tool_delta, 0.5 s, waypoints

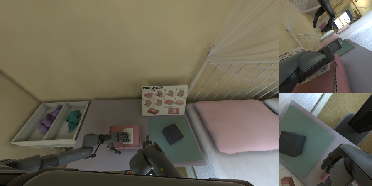R 57 628 162, 10 44 89, 18 87 -45, 31, tips 15 13 124, 25 61 125, 6 60 124, -14 62 121. L -142 772 195, 46 89 6, -86 46 -22, 21, tips 101 -69 63, 29 -106 123, 6 -105 125, -18 -107 121. Base. Head 3 48. Camera 1597, 0 74 67, 100 0 0

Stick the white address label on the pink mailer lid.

R500501500500500500499t500500500i500500500m500499499r500501500 L519504499499500500501t500500500i500501501m500498500r500501499 B500500500 E501500
